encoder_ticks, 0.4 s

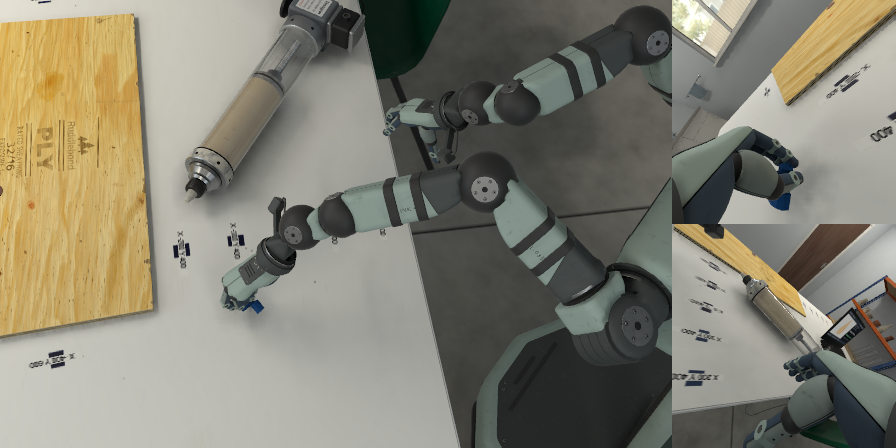R joints 138 -10 62 81 62 -16 2, 523 76 136, 0 0 -100, 100 0 0, 81, tips 13 -10 103, 18 89 104, 3 89 105, -11 90 102. L joints 121 -7 -44 77 -13 -27 60, 604 442 31, 0 0 -100, -46 -89 0, 7, tips 14 -29 104, 19 -45 105, 5 -51 105, -9 -34 50. Torso joints 505. Camera 38 1114 1679, 27 -45 -85, -81 -58 5
3622,1933,2754,2966,2754,1871,2070,81,13,-10,103,18,89,104,3,89,105,-11,90,102,3423,1964,1551,2920,1897,1746,2736,7,14,-29,104,19,-45,105,5,-51,105,-9,-34,50,505

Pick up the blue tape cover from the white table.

3622,1933,2754,2966,2754,1871,2070,81,13,-10,103,18,89,104,3,89,105,-11,90,102,3425,1933,1586,2913,1974,1623,2872,0,14,-40,100,19,-42,104,5,-43,103,-9,-35,48,505
